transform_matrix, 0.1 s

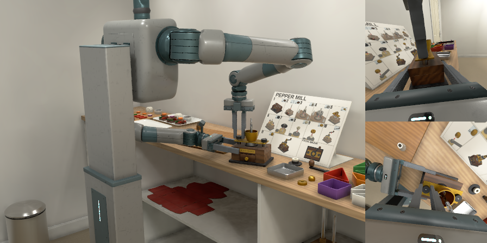R 491 -69 113, 0 1 -100, 53 -85 -1, 24. L 491 -79 58, 40 -91 -9, -92 -40 0, 100. Base. Camera -842 -1400 607, 59 78 -22, 79 -61 -3
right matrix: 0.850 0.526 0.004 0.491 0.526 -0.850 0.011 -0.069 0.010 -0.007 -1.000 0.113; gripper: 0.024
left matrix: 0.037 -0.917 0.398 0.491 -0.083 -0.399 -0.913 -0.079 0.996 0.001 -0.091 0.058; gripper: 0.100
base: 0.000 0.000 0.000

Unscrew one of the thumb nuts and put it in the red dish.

right matrix: 0.354 0.935 0.001 0.488 0.935 -0.354 0.005 -0.073 0.005 0.000 -1.000 0.113; gripper: 0.010
left matrix: 0.035 -0.914 0.404 0.493 -0.084 -0.406 -0.910 -0.078 0.996 -0.002 -0.091 0.058; gripper: 0.090
